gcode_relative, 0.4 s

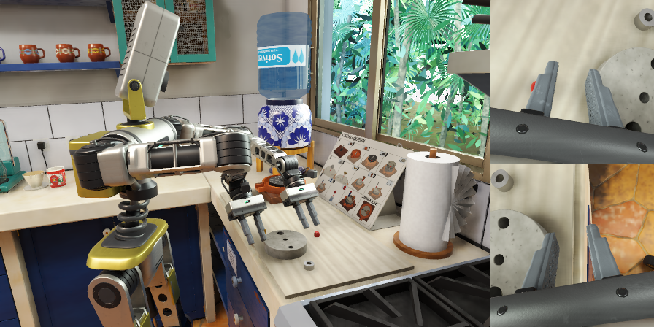R 382 -34 72, 37 -53 -77, -82 -57 0, 31. L 542 74 72, 36 -53 -77, -83 -56 0, 30. Base. Camera 465 -879 531, -12 96 -27, 99 12 -4

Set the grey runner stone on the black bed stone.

T1 G91 G1 X4.0 Y-0.4 Z-10.1 A0.5 B-1.1 C0.5 S30.5
T2 G91 G1 X-0.9 Y-1.0 Z-16.0 A-0.5 B0.9 C-0.8 S29.9
